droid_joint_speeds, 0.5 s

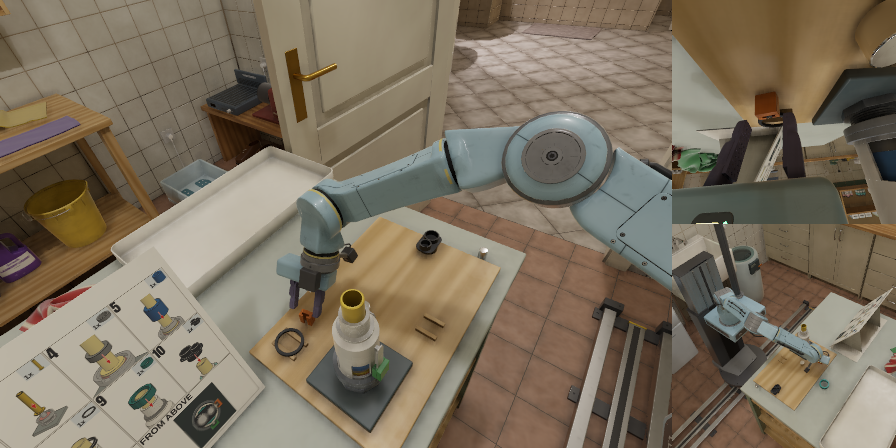R joints 19 70 41 63 -33 70 -114, 705 71 55, -9 44 -89, -98 -21 0, 38. Torso joints 556. Camera 411 306 603, 50 -54 -68, -79 -61 -9

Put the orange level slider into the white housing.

[-0.03, 0.07, -0.02, -0.06, -0.01, -0.01, -0.01, 0.47, 0.000]
